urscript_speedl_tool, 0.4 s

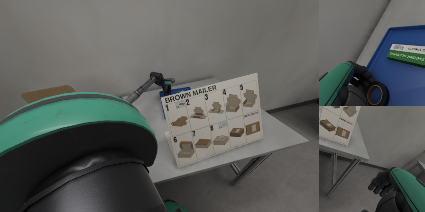R 447 332 -85, 6 98 16, 37 -17 91, 42, tips 15 18 124, 21 75 125, 4 75 125, -12 76 122, -28 78 109. L 7 465 717, 0 100 0, -45 0 -89, 52, tips 15 -10 125, 21 -79 126, 4 -75 126, -13 -72 121, -28 -67 109. Base. Head 57 34. Camera 1285, -8 63 78, 99 12 0

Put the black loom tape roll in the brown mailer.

speedl(in_tool([0.000, 0.000, 0.000, 0.00, 0.00, 0.00]), a=5) # right
rq_move(143) # right
set_thumb([0.000, 0.000, 0.000]) # right
set_index([0.000, 0.000, 0.000]) # right
set_middle([0.000, 0.000, 0.000]) # right
set_ring([0.000, 0.000, 0.000]) # right
set_little([0.000, 0.000, 0.000]) # right
speedl(in_tool([0.000, 0.000, 0.000, 0.00, 0.00, 0.00]), a=5) # left
rq_move(137) # left
set_thumb([0.000, -0.021, -0.003]) # left
set_index([0.000, 0.008, -0.002]) # left
set_middle([0.002, 0.007, -0.002]) # left
set_ring([0.000, 0.001, 0.000]) # left
set_little([0.000, -0.019, 0.000]) # left
set_base([0.000, 0.000, 0.000])
set_head([0.00, 0.00])
